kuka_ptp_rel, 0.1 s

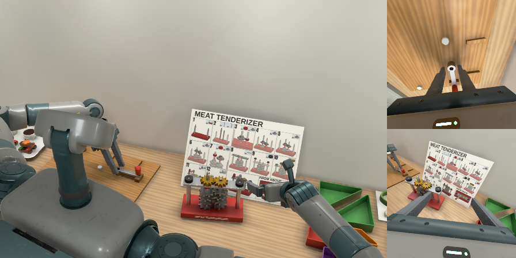R joints 95 77 -98 128 -111 31 -157, 608 -272 228, 65 53 -54, 63 -78 0, 128. L joints 77 61 -87 98 -82 69 -49, 600 339 43, 4 -34 -94, 99 15 -1, 40. Torso joints 731. Base. Camera -460 -565 1169, 73 39 -57, 49 -87 2

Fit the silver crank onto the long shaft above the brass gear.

L: PTP_REL {A1 -0.21, A2 0.00, A3 -0.03, A4 -0.07, A5 -0.09, A6 -0.19, A7 -0.11}
